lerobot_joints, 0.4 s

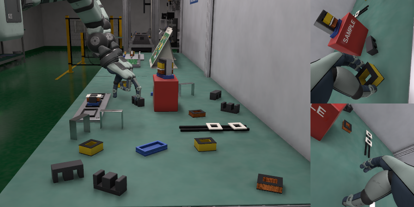R joints 107 11 44 100 58 25 20, 531 -146 88, -1 -2 -100, 92 -39 0, 70, tips 13 -2 104, 20 81 106, 6 81 105, -8 33 55. L joints 110 34 26 105 3 12 -65, 510 168 70, 0 0 -100, -80 60 0, 37, tips 13 -14 104, 20 -64 105, 5 -64 105, -9 -35 48. Torso joints 838. Base. Camera 576 -1198 342, 5 96 -26, 100 -5 1
{"right_j1.pos": 106.6, "right_j2.pos": 11.5, "right_j3.pos": 43.5, "right_j4.pos": 99.6, "right_j5.pos": 58.3, "right_j6.pos": 25.4, "right_j7.pos": 19.8, "right_grip.pos": 87, "right_thumb_x.pos": 12.9, "right_thumb_y.pos": -1.9, "right_thumb_z.pos": 104.2, "right_index_x.pos": 19.9, "right_index_y.pos": 80.9, "right_index_z.pos": 105.8, "right_middle_x.pos": 5.6, "right_middle_y.pos": 80.7, "right_middle_z.pos": 105.2, "right_ring_x.pos": -8.2, "right_ring_y.pos": 33.5, "right_ring_z.pos": 55.1, "left_j1.pos": 110.3, "left_j2.pos": 33.6, "left_j3.pos": 26.3, "left_j4.pos": 104.8, "left_j5.pos": 3.0, "left_j6.pos": 12.1, "left_j7.pos": -65.4, "left_grip.pos": 46, "left_thumb_x.pos": 12.7, "left_thumb_y.pos": -14.4, "left_thumb_z.pos": 104.4, "left_index_x.pos": 19.9, "left_index_y.pos": -64.0, "left_index_z.pos": 105.3, "left_middle_x.pos": 4.7, "left_middle_y.pos": -64.1, "left_middle_z.pos": 105.4, "left_ring_x.pos": -8.7, "left_ring_y.pos": -35.2, "left_ring_z.pos": 48.1, "t1.pos": 838.2, "forward.pos": 0.0, "left.pos": 0.0, "turn_left.pos": 0.0}

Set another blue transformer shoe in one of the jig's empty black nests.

{"right_j1.pos": 104.7, "right_j2.pos": 21.2, "right_j3.pos": 39.2, "right_j4.pos": 87.1, "right_j5.pos": 53.8, "right_j6.pos": 20.2, "right_j7.pos": 13.1, "right_grip.pos": 87, "right_thumb_x.pos": 13.1, "right_thumb_y.pos": -1.9, "right_thumb_z.pos": 104.2, "right_index_x.pos": 19.9, "right_index_y.pos": 81.2, "right_index_z.pos": 105.8, "right_middle_x.pos": 5.6, "right_middle_y.pos": 80.9, "right_middle_z.pos": 105.2, "right_ring_x.pos": -8.3, "right_ring_y.pos": 33.6, "right_ring_z.pos": 55.0, "left_j1.pos": 113.4, "left_j2.pos": 30.5, "left_j3.pos": 27.4, "left_j4.pos": 109.8, "left_j5.pos": 0.9, "left_j6.pos": 3.2, "left_j7.pos": -78.6, "left_grip.pos": 28, "left_thumb_x.pos": 14.0, "left_thumb_y.pos": -36.9, "left_thumb_z.pos": 99.3, "left_index_x.pos": 18.8, "left_index_y.pos": -51.2, "left_index_z.pos": 103.5, "left_middle_x.pos": 4.4, "left_middle_y.pos": -52.3, "left_middle_z.pos": 102.2, "left_ring_x.pos": -8.7, "left_ring_y.pos": -35.2, "left_ring_z.pos": 48.1, "t1.pos": 838.2, "forward.pos": 0.0, "left.pos": 0.0, "turn_left.pos": 0.0}
